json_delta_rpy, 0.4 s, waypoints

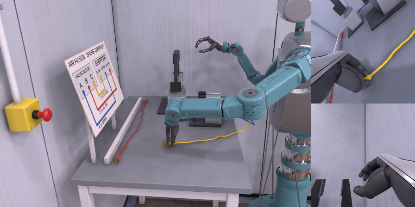R 556 -189 1212, 75 57 -34, 59 -35 73, 26, tips 15 26 125, 21 67 126, 4 67 125. L 551 398 905, 5 6 -100, -49 87 3, 9, tips 15 -34 124, 21 -58 125, 5 -58 125. Base. Camera 198 1455 1520, 34 -87 -36, -94 -35 -5

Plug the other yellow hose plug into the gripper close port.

{"right": {"position": {"x": -0.3, "y": -0.2, "z": 0.2}, "thumb": {"thumb_x": 0.1, "thumb_y": 0.0, "thumb_z": 0.0}}, "left": {"position": {"x": -35.7, "y": -68.8, "z": 125.1}, "rotation": {"roll": 1.4, "pitch": -15.8, "yaw": -6.1}, "grip": 0.00, "thumb": {"thumb_x": 1.9, "thumb_y": -15.3, "thumb_z": -4.8}, "index": {"index_x": -0.8, "index_y": 9.6, "index_z": -3.7}, "middle": {"middle_x": -0.7, "middle_y": 4.2, "middle_z": -1.4}}}
